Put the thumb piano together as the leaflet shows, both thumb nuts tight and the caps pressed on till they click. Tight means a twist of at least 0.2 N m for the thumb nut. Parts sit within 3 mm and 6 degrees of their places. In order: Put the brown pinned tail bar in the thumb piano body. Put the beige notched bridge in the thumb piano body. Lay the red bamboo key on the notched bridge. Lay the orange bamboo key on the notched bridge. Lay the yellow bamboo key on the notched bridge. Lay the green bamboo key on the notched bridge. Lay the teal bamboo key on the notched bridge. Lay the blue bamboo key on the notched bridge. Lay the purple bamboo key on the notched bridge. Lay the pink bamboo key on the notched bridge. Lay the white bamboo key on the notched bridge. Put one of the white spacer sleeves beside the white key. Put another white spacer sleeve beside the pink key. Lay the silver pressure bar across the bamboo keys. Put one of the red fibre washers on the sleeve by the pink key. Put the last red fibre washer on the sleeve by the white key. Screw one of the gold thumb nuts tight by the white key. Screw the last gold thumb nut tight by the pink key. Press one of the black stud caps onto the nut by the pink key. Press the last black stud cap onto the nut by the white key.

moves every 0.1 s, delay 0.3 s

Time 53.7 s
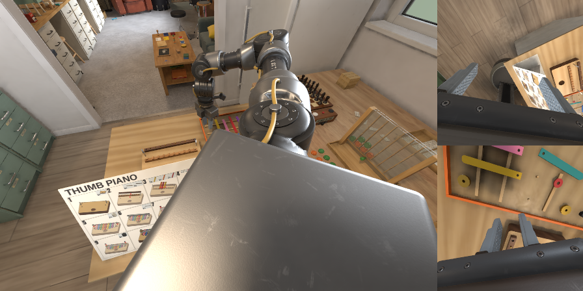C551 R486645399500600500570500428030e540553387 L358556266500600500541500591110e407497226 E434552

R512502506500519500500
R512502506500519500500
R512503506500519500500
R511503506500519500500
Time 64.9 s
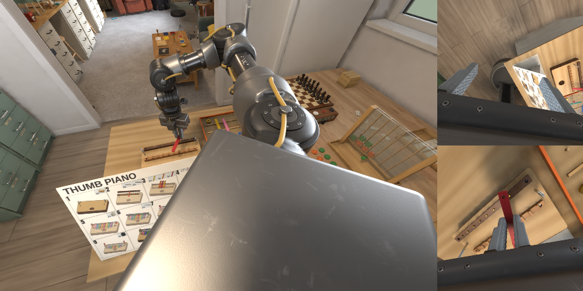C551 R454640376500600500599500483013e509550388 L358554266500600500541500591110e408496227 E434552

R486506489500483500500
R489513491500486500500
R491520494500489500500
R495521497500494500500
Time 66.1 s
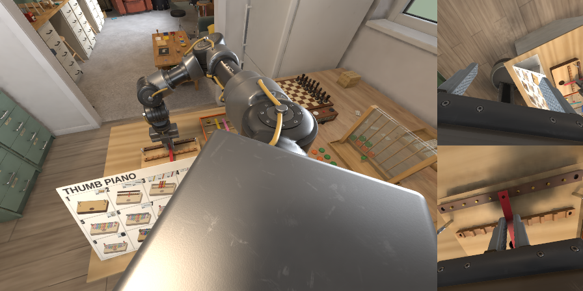C551 R444651368500600500597500526013e495555385 L358554266500600500541500591110e408496227 E434552

R500503499
R500502499
R500502500
hold
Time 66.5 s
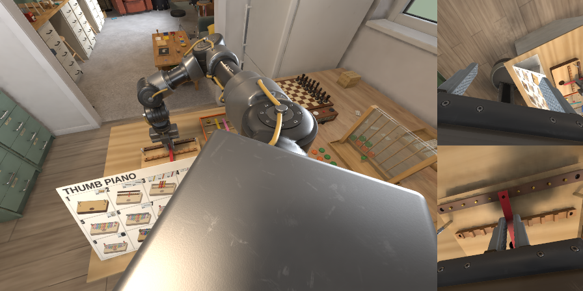C551 R444651368500600500597500526013e495556385 L358554266500600500541500591110e408496227 E434552

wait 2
R499500499
hold
R499502500
R500502500
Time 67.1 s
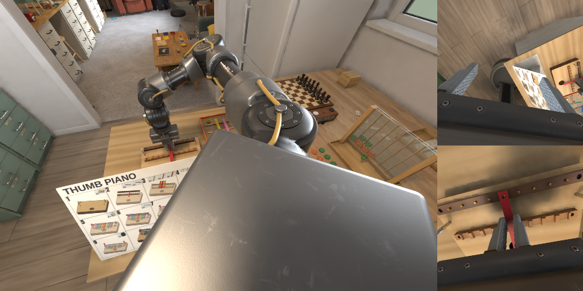C551 R444652368500600500597500526013e495556385 L358554266500600500541500591110e408496227 E434552

R500503500
R500503500
R500502499
R501502499
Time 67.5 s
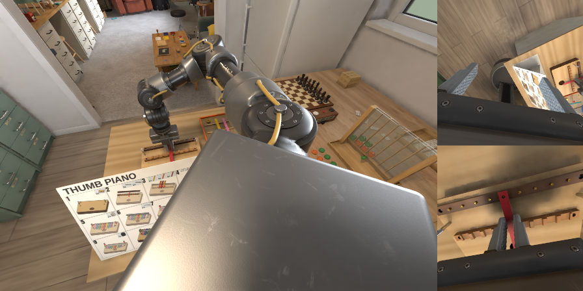C551 R443653368500600500597500526013e495557385 L358554266500600500541500591110e408496227 E434552

Re499497500
R501501500
R500500500
hold
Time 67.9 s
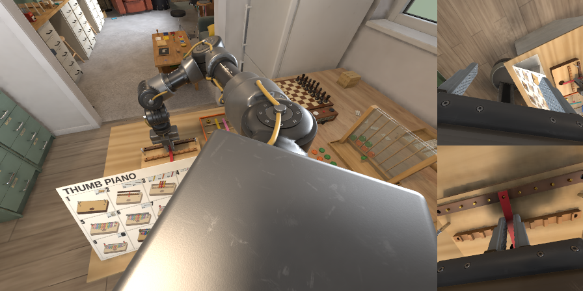C551 R443654368500600500597500526013e495557384 L358554266500600500541500591110e408496227 E434552

hold
R500500500500501500514
R500500500500501500507
R500500500500500500500
hold
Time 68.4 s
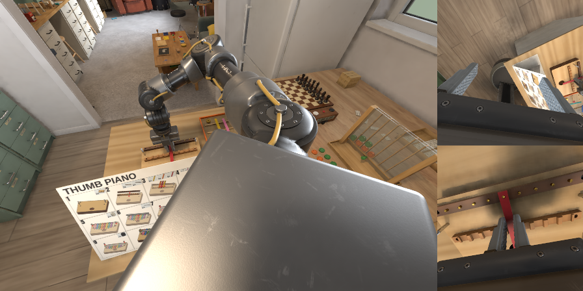C551 R443654368500600500597500526013e494556384 L358554266500600500541500591110e408496227 E434552

hold
hold
hold
hold
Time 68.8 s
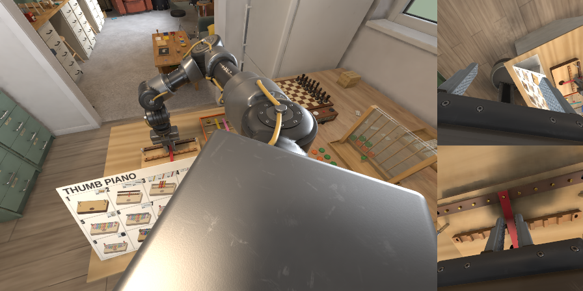C551 R443654368500600500597500525020e494556384 L358554266500600500541500591110e408496227 E434552

R500493500
R499486500
R499483500
R500484500
R500487500
R500491500
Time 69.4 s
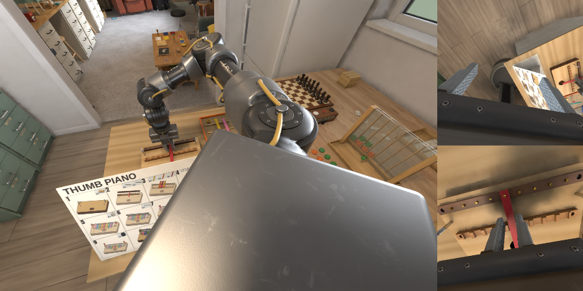C551 R443651368500600500597500525020e495555385 L358554266500600500541500591110e408496227 E434552

R500495500
hold
hold
hold
